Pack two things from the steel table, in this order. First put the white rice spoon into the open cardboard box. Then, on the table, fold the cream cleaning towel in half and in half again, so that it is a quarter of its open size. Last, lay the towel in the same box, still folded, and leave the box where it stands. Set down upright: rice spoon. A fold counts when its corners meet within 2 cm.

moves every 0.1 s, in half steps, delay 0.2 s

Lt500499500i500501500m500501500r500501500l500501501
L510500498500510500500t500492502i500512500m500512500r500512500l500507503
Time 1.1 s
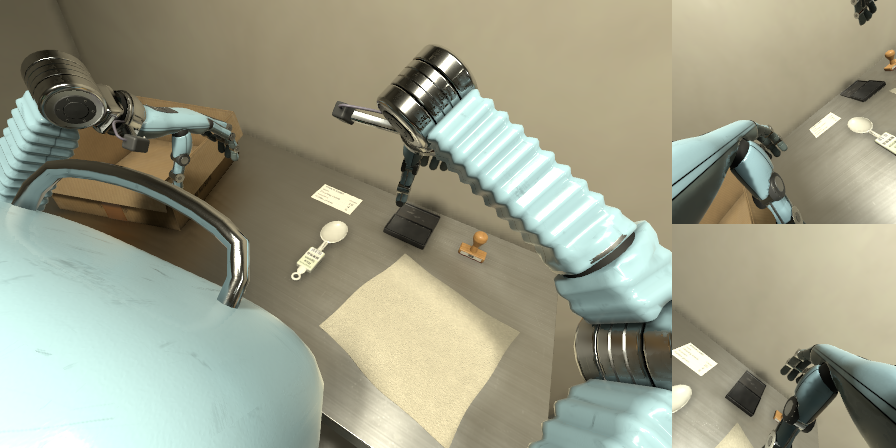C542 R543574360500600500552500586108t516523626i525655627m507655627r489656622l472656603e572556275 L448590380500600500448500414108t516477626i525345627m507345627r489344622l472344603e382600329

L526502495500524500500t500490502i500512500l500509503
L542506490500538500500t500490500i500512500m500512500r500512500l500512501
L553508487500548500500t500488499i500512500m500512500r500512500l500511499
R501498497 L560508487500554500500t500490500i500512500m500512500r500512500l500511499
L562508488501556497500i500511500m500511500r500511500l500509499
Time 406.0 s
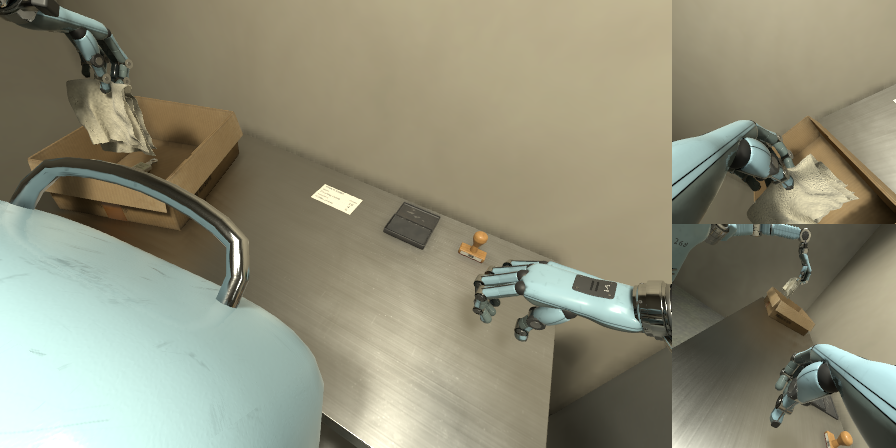C542 R577605312500600500425500566034t516564627i525614627m507614627r488615622l472617606e594576220 L399565407498599489484489402000t516419625i525405628m506405628r489410623l472407606e374551312

hold
hold
hold
hold
L499504498
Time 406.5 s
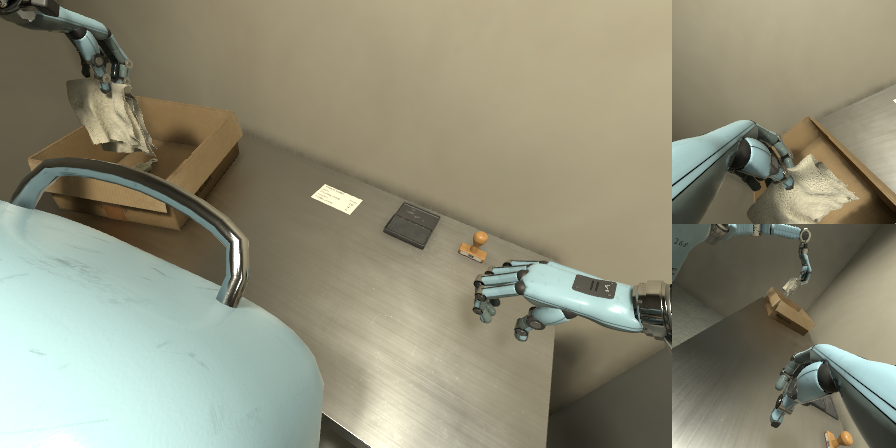C542 R576605312500600500425500566034t516564627i525614627m507614627r488615622l472617606e594576220 L399565407498599489484489402000t516419625i525405628m506405628r489410623l472407606e374551312

L500528496e490498482
L499554494
L499572494502500499500
L499582492
L500586491
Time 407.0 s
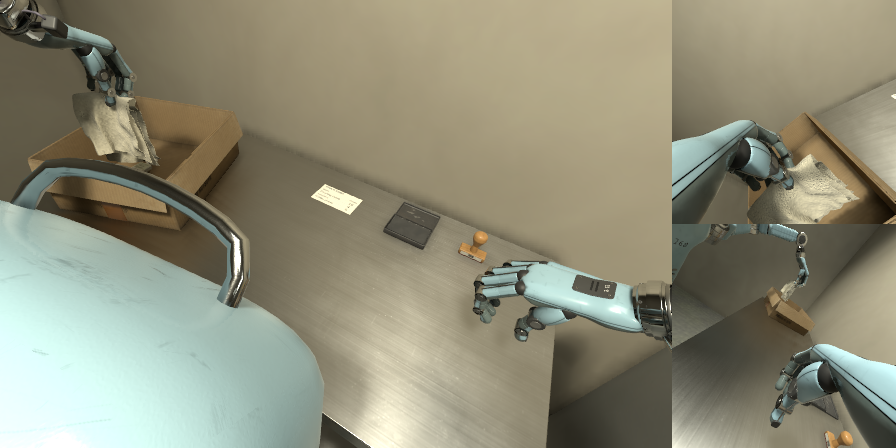C542 R577605312500600500425500566034t516564627i525614627m507614627r488615622l472617606e594576220 L399573406498599489484489402000t516419625i525405628m506405628r489410623l472407606e372551309

L501588493
L501588497
L502584504501500497500
L503572523
L508556542
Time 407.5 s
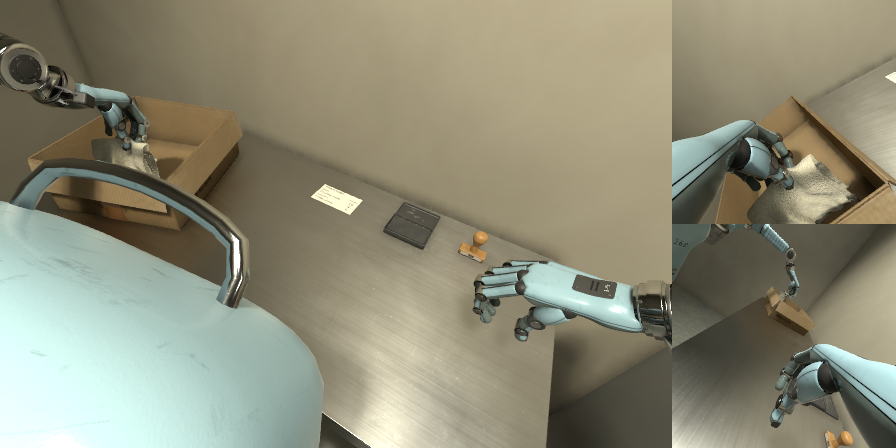C542 R576605312500600500425500566034t516564627i525614627m507614627r488615622l472617606e594576220 L399597405498599490484489402000t516419625i525405628m506405628r489410623l472407606e370548301

L510542559
L511536565
L510538563
L509544560
L509548555
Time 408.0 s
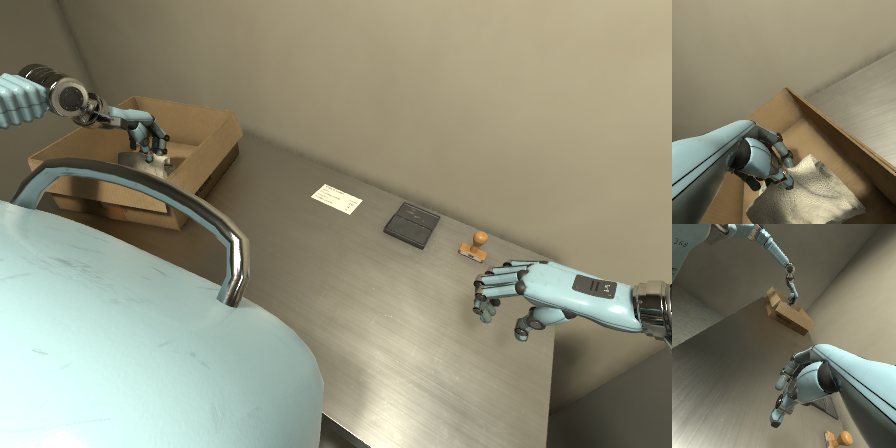C542 R577605312500600500425500566034t516564627i525614627m507614627r488615622l472617606e594576220 L401611419500599489483489402000t516419625i525405628m506405628r489410623l472407606e373554313

L509550555
L508550553
L508550553
L507544551
L508536549
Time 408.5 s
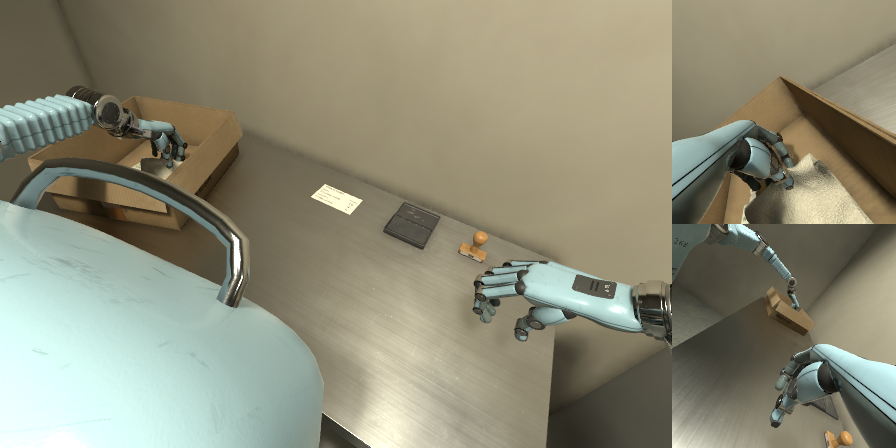C542 R576605312500600500425500566034t516564627i525614627m507614627r488615622l472617606e594576220 L404625434500599489483489402000t516419625i525405628m506405628r489410623l472407606e380566328

L509522544
L507512536
L503504521
hold
hold
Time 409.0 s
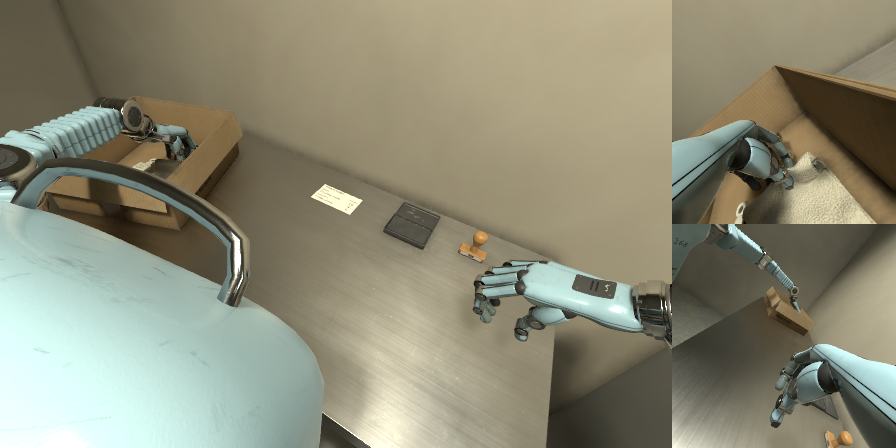C542 R577605312500600500425500566034t516564627i525614627m507614627r488615622l472617606e594576220 L406633445499599489483489402000t516419625i525405628m506405628r489410623l472407606e392576339

L500498500
Lr500499500
Lt501496499i499501499m500500499r500495500l500495501
Lt501505501i500493500m500492500r500489500l500488501
Lt501511501i500487500m500487500r500483500l500483500
Lt500511501i500487500m500488500r500485499l500486499
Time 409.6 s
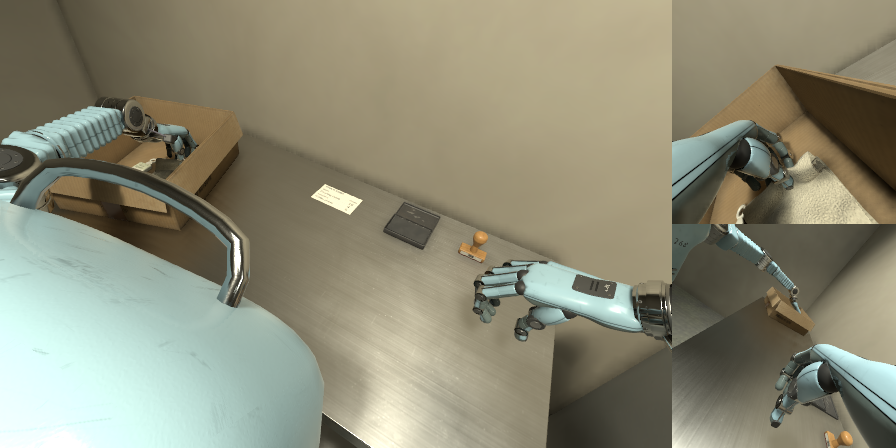C542 R577605312500600500425500566034t516564627i525614627m507614627r488615622l472617606e594576220 L406632446499599490484490402000t516419625i525404628m506404628r489408623l472406606e393577339

Lt500507500i500493500
L500496500t500507500i500494499m500494499r500493500l500493500
L500478504t500507500i500495500r500495500l501494500
L502460505t500501499i500499500m500499500r500499500l501498500
L505448496496502502500t500506499i500495500m500496500r500495500l500495500
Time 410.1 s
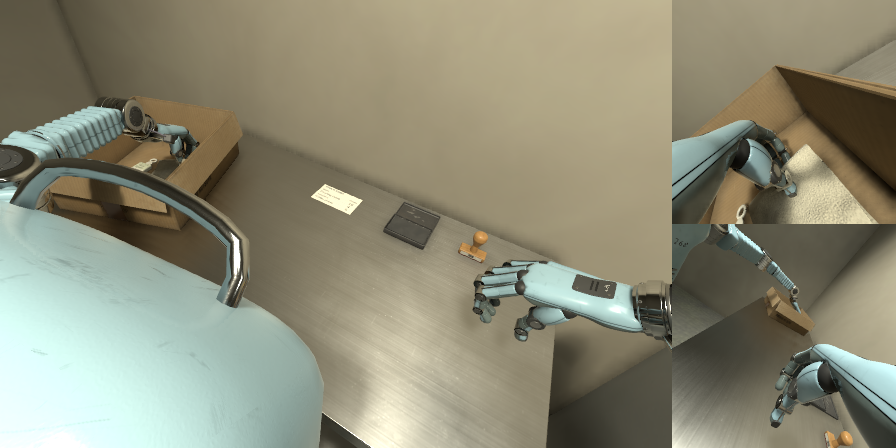C542 R576605312500600500425500566034t516564627i525614627m507614627r488615622l472617606e594576220 L406632446499599490484490402024t516430627i525390627m506389627r489389622l472387606e393577339

L506450478493504503500t500504499i500496500m500496500e492466491
L509464446488506503500e467454469
L511482416484508503500e448458455
L514504407480508504500
L515518415480506504500
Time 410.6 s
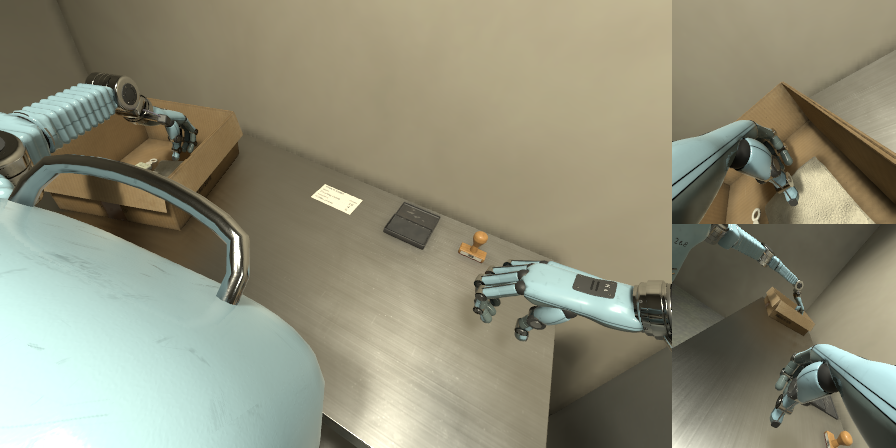C542 R577605312500600500425500566034t516564627i525614627m507614627r488615622l472617606e594575220 L407621441497599485481485403039t516439627i525383627m506383627r489382622l472379606e391569337

L512524433484504503500
L509520455487504501500
L505510476
L500504491496502500500
hold
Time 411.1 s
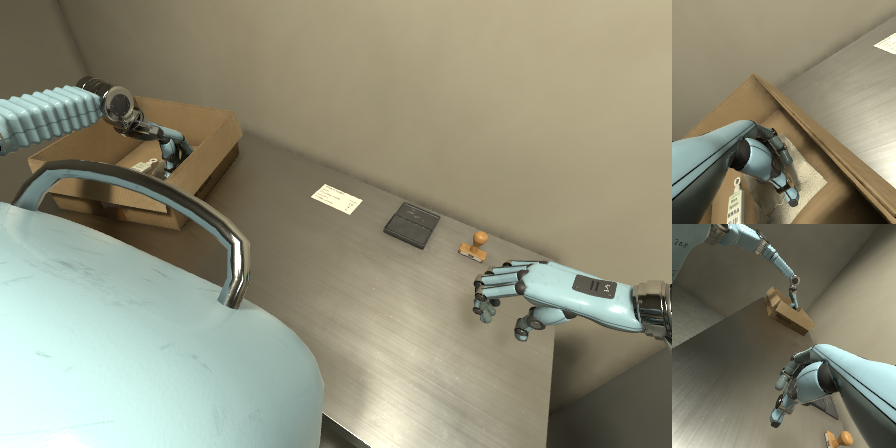C542 R577605312500600500425500566034t516564627i525614627m507614627r488615622l472617606e594576220 L410624420492596472477471407040t516439627i525383627m506383627r489382622l472379606e381563328

hold
L502502499
L502518499
L504534498
L502534499
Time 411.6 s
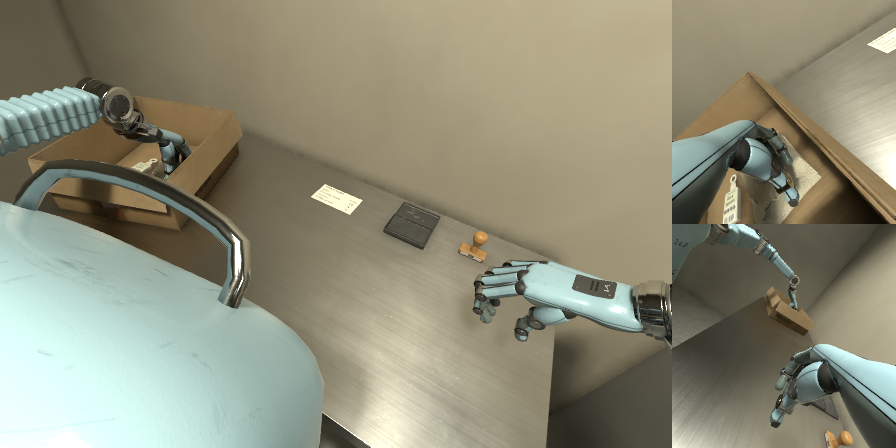C542 R577605312500600500425500566034t516564627i525614627m507614627r488615622l472617606e594576220 L410625419492595470477469408040t516439627i525383627m506383627r489382622l472379606e381564327

L501520502
L501504502
hold
hold
L499500498
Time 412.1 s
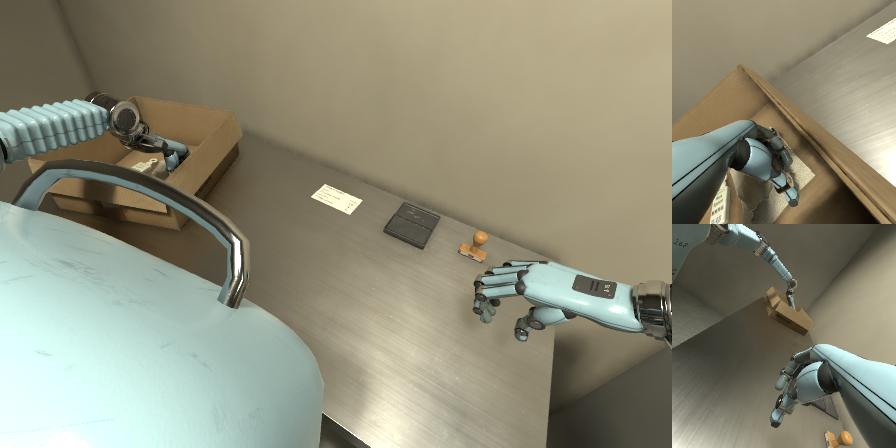C542 R577605312500600500425500566034t516564627i525614627m507614627r488615622l472617606e594576220 L411631419492595470477469408040t516439627i525383627m506383627r489382622l472379606e381565328

L499502498
L499504498
L499504498
L499502498
L498502496
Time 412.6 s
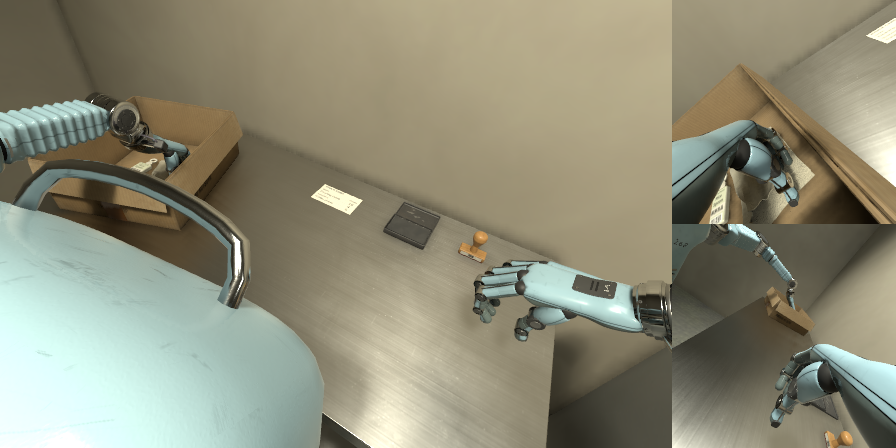C542 R577605312500600500425500566034t516564627i525614627m507614627r488615622l472617606e594576220 L411632419492595470477469408040t516439627i525383627m506383627r489382622l472379606e381565328

L499500494
L500500491
L500500491
L500502491
L500502491
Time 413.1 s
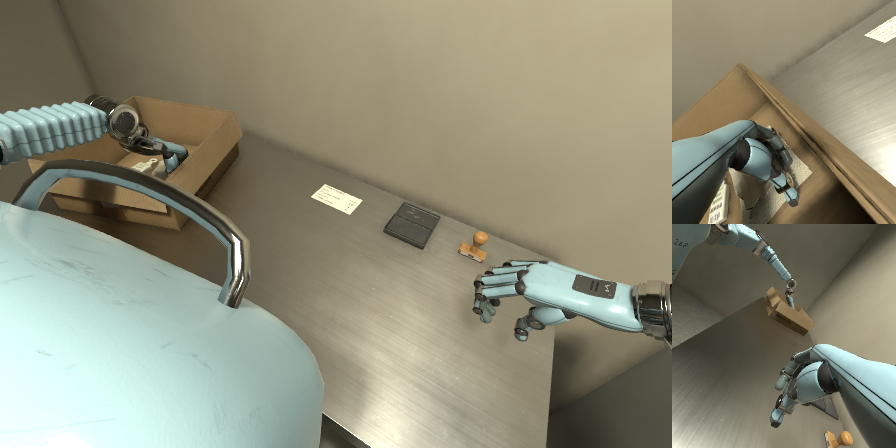C542 R577605312500600500425500566034t516564627i525614627m507614627r488615622l472617606e594576220 L411632418492595470477469408040t516439627i525383627m506383627r489382622l472379606e381565327

hold
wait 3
L499502498
Li499500500
hold
L499502498
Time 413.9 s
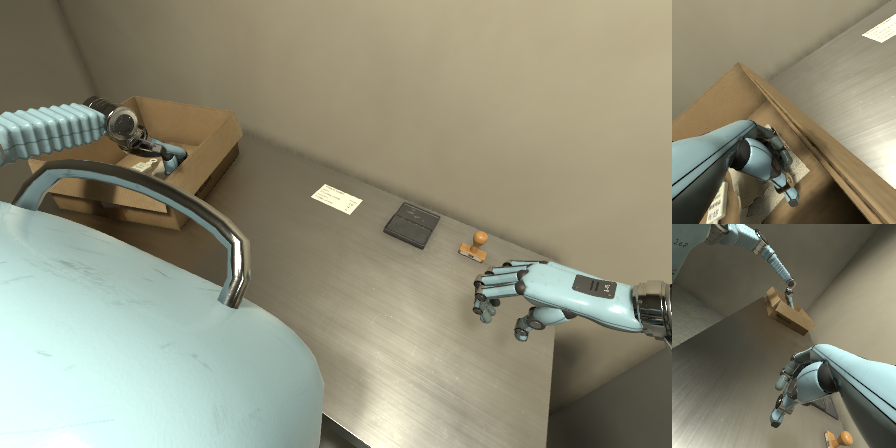C542 R577605312500600500425500566034t516564627i525614627m507614627r488615622l472617606e594576220 L411633417492595470477469408040t516439627i525383627m506383627r489382622l472379606e380564326

L500502496
L499502492
L500500491
L500500491i501499501
L501502493
L501502493
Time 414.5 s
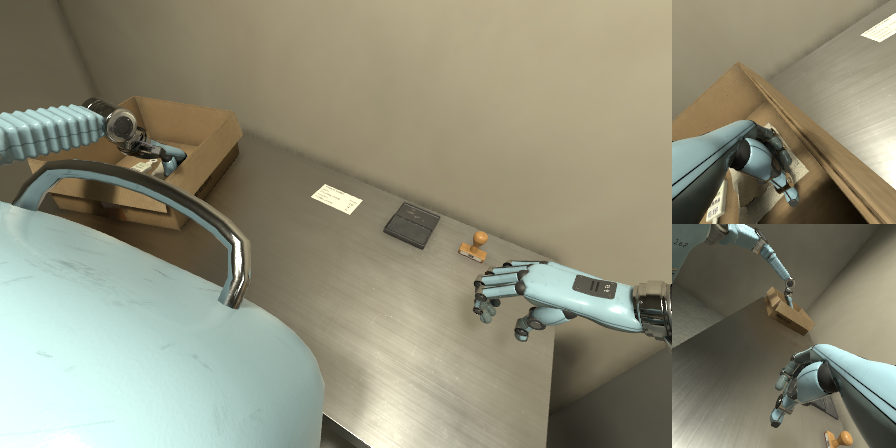C542 R577605312500600500425500566034t516564627i525614627m507614627r488615622l472617606e594576220 L411633415492595470477469408040t516439627i524383627m506383627r489382622l472379606e379564325

hold
hold
hold
L501482502
L501464508i500501500
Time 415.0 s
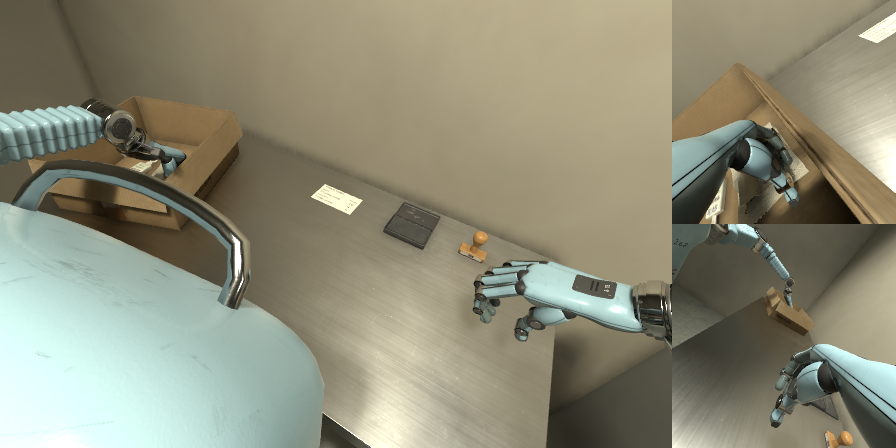C542 R576605312500600500425500566034t516564627i525614627m507614627r488615622l472617606e594576220 L411633414492595470477469408040t516439627i525382628m506383627r489382622l472379606e378563325

L505458531501498497500
L508466553503496497500
L513478575502496495500
L514488586502496495500
L514500586504496494500
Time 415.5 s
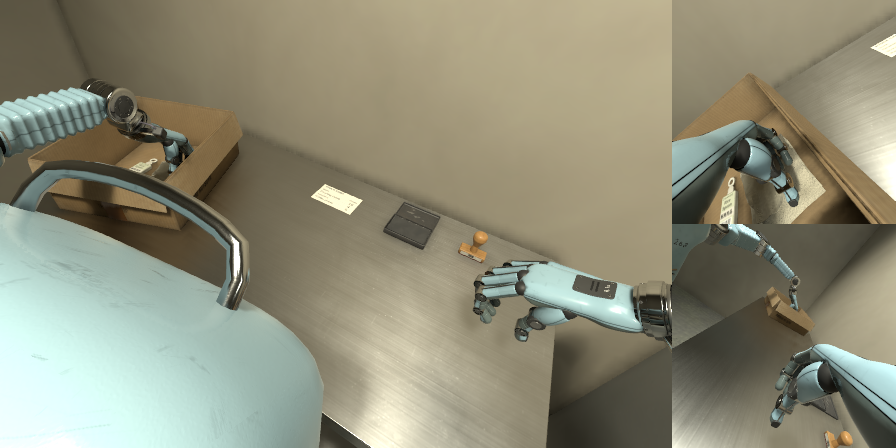C542 R576605312500600500425500566034t516564627i525614627m507614627r488615622l472617606e594576220 L412625423495595471478470407040t516439627i525383628m506383627r489382622l472379606e382565329

L512508578505496496500
L509512560505496498500
L505510541504496498500
L501504522
hold
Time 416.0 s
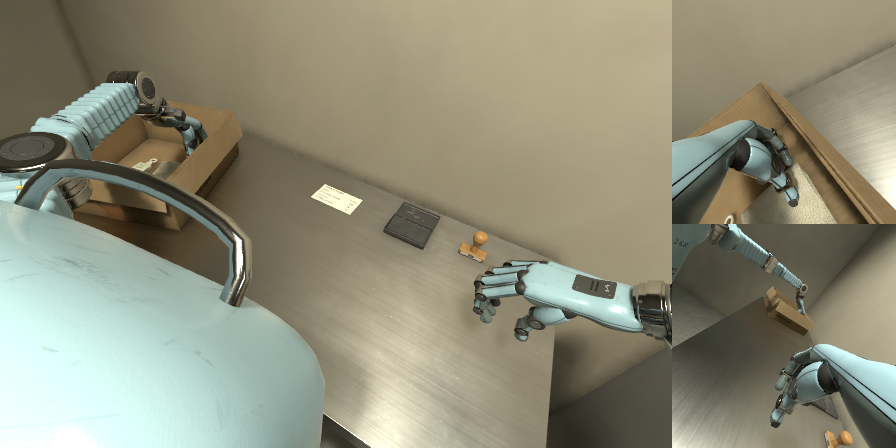C542 R577606312500600500425500566034t516564627i525614627m507614627r488615622l472617606e594576220 L416626442501596472479473406040t516439627i525383628m506383627r489382622l472379606e403574345

hold
L498500501
hold
L499502498
L496508482
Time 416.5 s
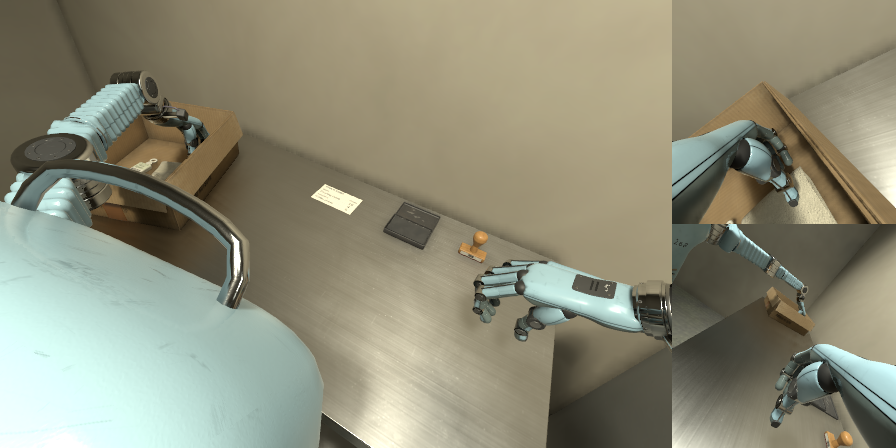C542 R576605312500600500424500566034t516564627i525614627m507614627r488615622l472617606e594576220 L416626444501596472480473406040t516439627i525383628m506383627r489382622l472379606e409576348

L494514466
L492516458
L495516459
L497516462
Re501500502 L496514467e465482474
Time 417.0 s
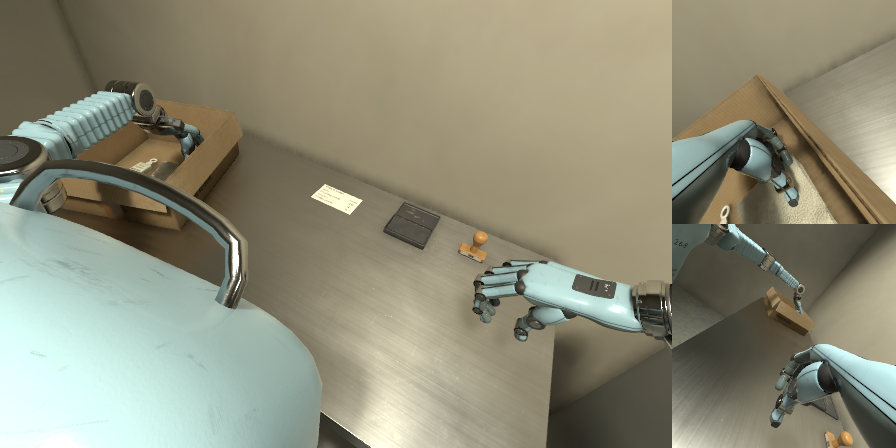C542 R576605312500600500424500566034t516564627i525614627m507614627r488615622l472617606e594576220 L415629437501596473480474406040t516439627i525383628m506383627r489382622l472379606e396575342

L494510467
L493504470497502499500
L493504470
L493502470496502500500
L495498469
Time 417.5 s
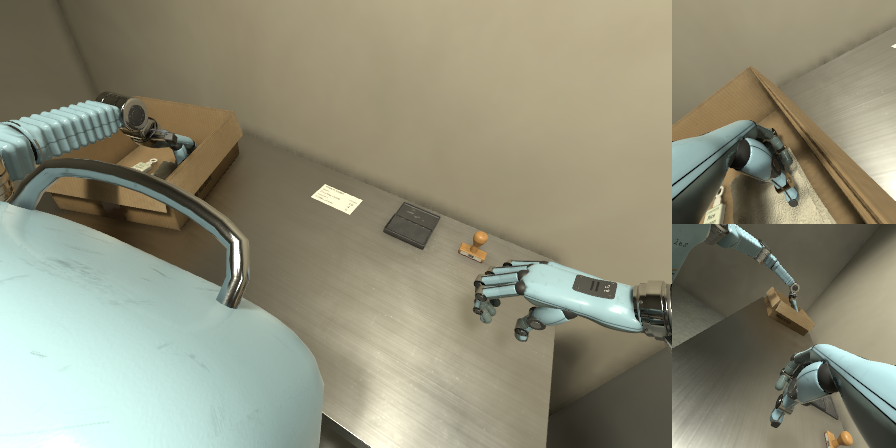C542 R577605312500600500425500566034t516564627i525614627m507614627r488615622l472617606e594576220 L414632428501596472479473406040t516439627i525383628m506383627r489382622l472379606e387571334

L494498472496502502500
L496500482
hold
hold
hold
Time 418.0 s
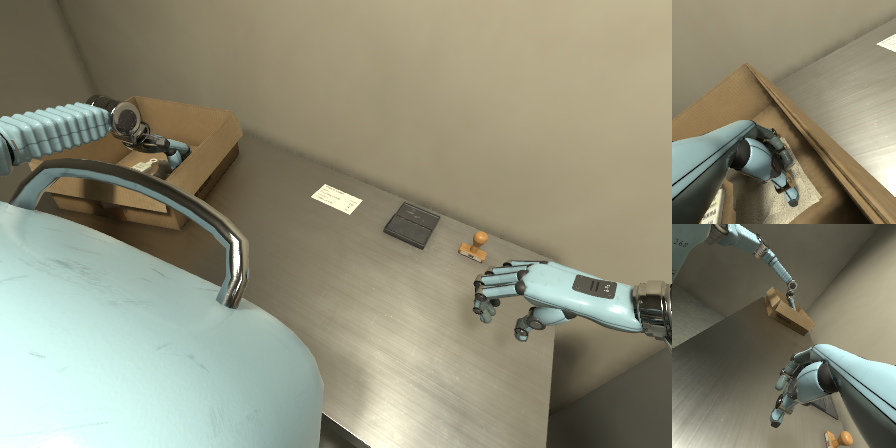C542 R576605312500600500425500566034t516564627i525614627m507614627r488615622l472617606e594576220 L413632422500595470478471407040t516439627i525383628m506383627r489382622l472379606e382567330

hold
hold
L501482502
L501462506t500505500i500495500m500495500r500495500l500495500
L500448515503500501500
L499444527505500502500
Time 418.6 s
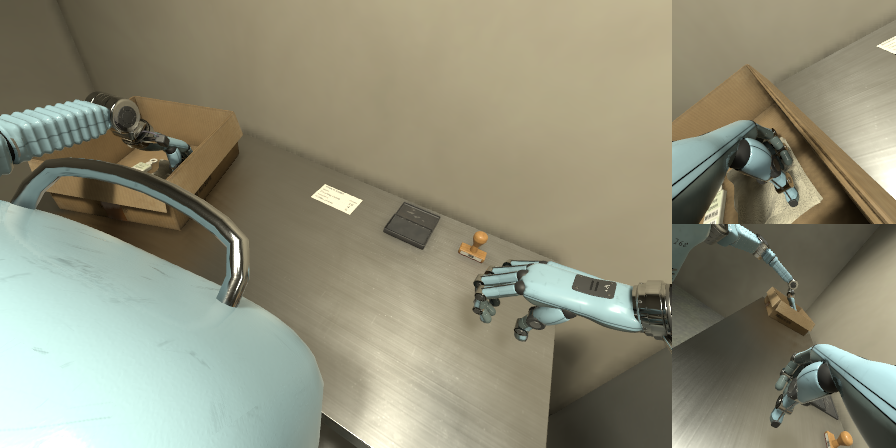C542 R576605312500600500425500566034t516564627i525614627m507614627r488615622l472617606e594576220 L413630422500595470478471407040t516440627i525383628m506383627r489382622l472379606e382567330

L496442537509500505500
L495440539511500506500
L496450535511500504500
L496464526508500503500
L497482514
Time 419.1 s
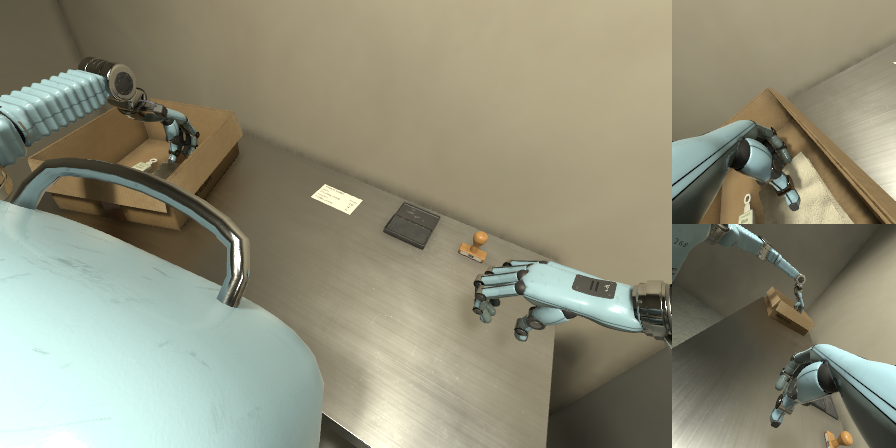C542 R577605312500600500425500566034t516564627i525614627m507614627r488615622l472617606e594576220 L412615431497597477479476405049t516444628i525378628m506378627r488377622l472374606e387566333

hold
hold
hold
L496472495503500501500t500505500i500494500m500494500r500495500l500495500
L492442492
L485418487504500498500m500496500
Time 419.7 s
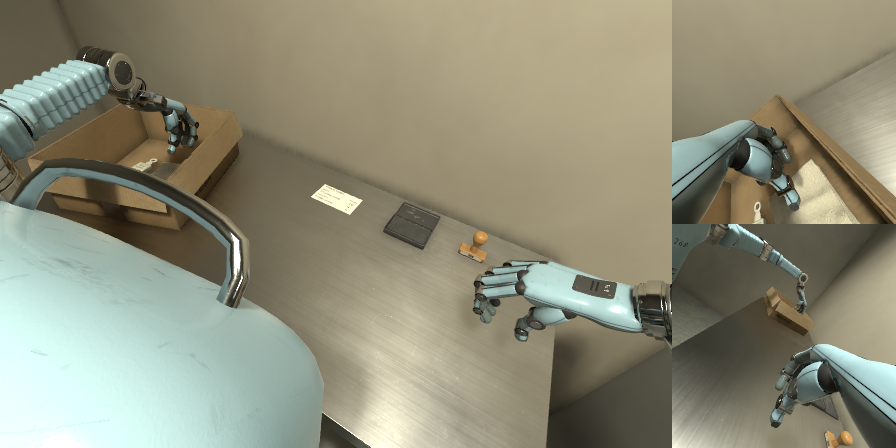C542 R577605312500600500425500566034t516564627i525614627m507614627r488615622l472617606e594576220 L411611434496598479479478405049t516444628i525378628m506378627r488377622l472374606e389566335

L478410479505500498500
L466414471508500499500
L456424465510500498500
L461440467510500498500
L472458475508500499500
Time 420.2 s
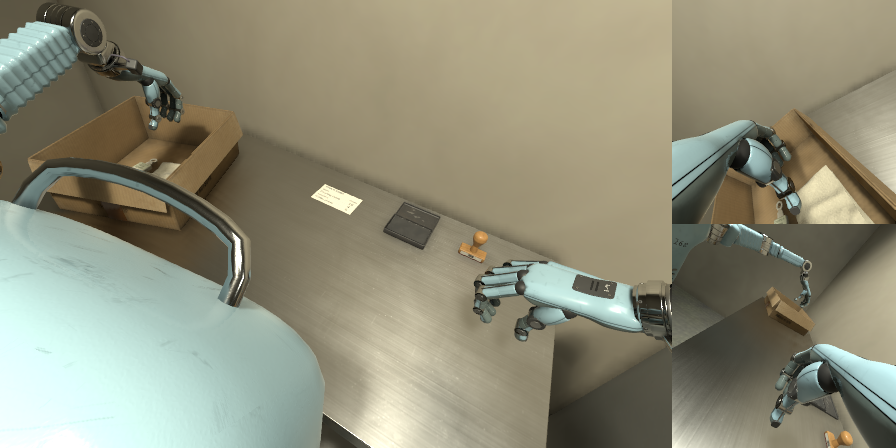C542 R577605312500600500425500566034t516564627i525614627m507614627r488615622l472617606e594576220 L405589429497599485479485403059t516448628i525373628m506373627r488372622l472370606e383559328

L485480487
hold
hold
hold
hold
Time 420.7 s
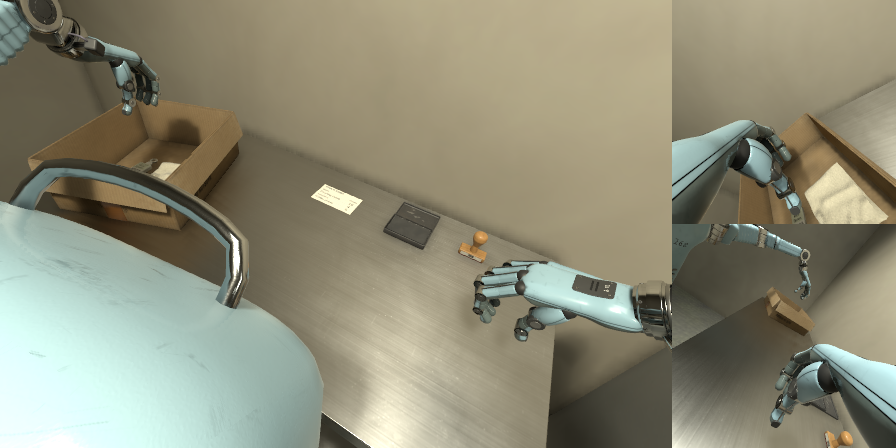C542 R576605312500600500425500566034t516564627i525614627m507614627r488615622l472617606e594576220 L400582425497599490479490403059t516448628i525373628m506373627r488372622l472370606e380557324

L498526510497500499500t500495500i500510500m500505500r500505500l500510500
L494556522493498499500
L490578533491496500500t500495500i500505500m500505500r500505500l500504500
L490588537491496500500t500496500i500502500m500505501r500505500l500501500e526522534
L492592536491498500500t500496499m500505500r500505500
